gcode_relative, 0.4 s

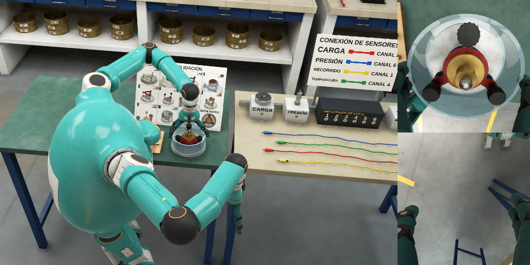R 296 -383 163, 0 0 -100, 0 100 0, 126, tips 0 -75 146, 12 74 147, -12 74 147. L 373 119 78, 0 1 -100, 91 -41 -1, 126, tips 0 85 140, 12 -79 143, -12 -79 144. Base. Camera -189 -1078 1260, 34 67 -66, 91 -42 4

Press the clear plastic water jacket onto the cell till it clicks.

T2 G91 G1 X-0.2 Y-0.3 Z-3.5
